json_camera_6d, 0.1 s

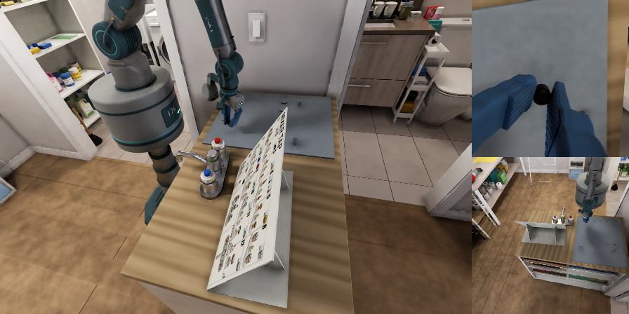R -33 -150 948, -5 62 78, -75 -53 38, 16. Base. Camera 615, -8 -71 -70
{"arm": {"position": [-0.033, -0.150, 0.948], "rotation": [-0.655, 0.570, -0.496, -0.755, -0.533, 0.382], "gripper": 0.016}, "base": [0.000, 0.000, 0.000]}

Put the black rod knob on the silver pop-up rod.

{"arm": {"position": [-0.035, -0.163, 0.927], "rotation": [-0.622, 0.582, -0.524, -0.781, -0.510, 0.361], "gripper": 0.011}, "base": [0.000, 0.000, 0.000]}
